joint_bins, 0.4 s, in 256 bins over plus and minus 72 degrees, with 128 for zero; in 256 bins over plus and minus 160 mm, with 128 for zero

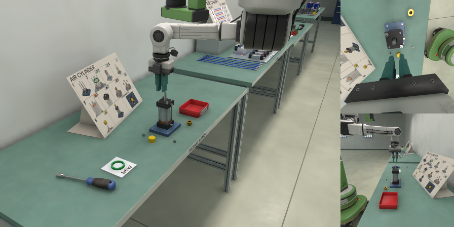R joints 58 77 -93 89 -103 87 101, 818 -94 217, 0 0 -100, -94 -35 0, 15. Torso joints 570. Base. Camera -52 676 684, 65 -61 -45, -68 -73 1

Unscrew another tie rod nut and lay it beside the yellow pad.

133 124 128 129 124 128 170 41 128 128 128 128
